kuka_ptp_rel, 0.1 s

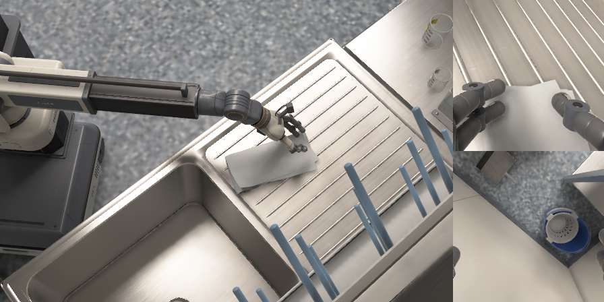R joints -18 109 225 0 -109 -72, 629 23 1023, 0 0 -100, 0 100 0, 126, tips 0 -75 146, 12 74 147, -12 74 147. L joints 87 94 258 -2 -46 112, 87 1027 941, 1 74 -67, 94 21 25, 43, tips 0 31 146, 12 -30 147, -12 -30 147. Torso joints 548. Camera 808 888 2418, -41 -4 -91, -9 100 0

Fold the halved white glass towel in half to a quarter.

L: PTP_REL {A1 -0.26, A2 -0.17, A3 -0.8, A4 -1.13, A5 0.48, A6 -2.70}
L: GRIP(43.7)
